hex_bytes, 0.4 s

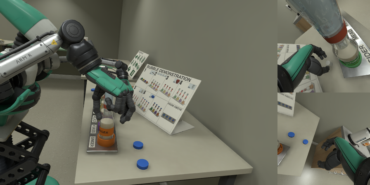R -48 212 437, 0 100 0, 100 0 3, 47, tips 15 15 124, 24 78 125, 6 78 125, -10 40 66, -21 39 59. L -51 372 936, 0 100 0, -40 0 92, 32, tips 15 -23 125, 24 -70 126, 6 -71 125, -10 -40 66, -22 -39 60. Base. Camera 1231, 4 30 95, 99 -12 0

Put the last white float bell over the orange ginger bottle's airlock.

8008008008008008008098008008008008008008008008008008008008008008007FE7E88A2800800800B6B7FE7CC800800827800800827801800800800800800800800800800
